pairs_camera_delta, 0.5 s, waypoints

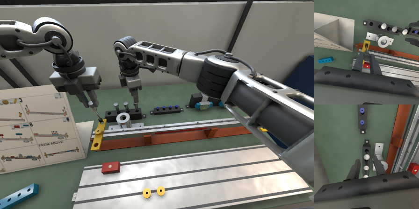R -99 -34 538, 0 70 72, 37 66 -65, 38. L -225 -4 413, 0 70 72, 99 -9 8, 19. Base. Head -7 46. Camera 506, 0 -70 -72

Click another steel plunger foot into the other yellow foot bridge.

R: position x=+0 y=+25 z=+26 rotation rx=+0.0 ry=+0.0 rz=+0.1 | L: position x=+0 y=+0 z=+0 grip=-19 | base forward=+0 left=+0 turn_left=+0.0
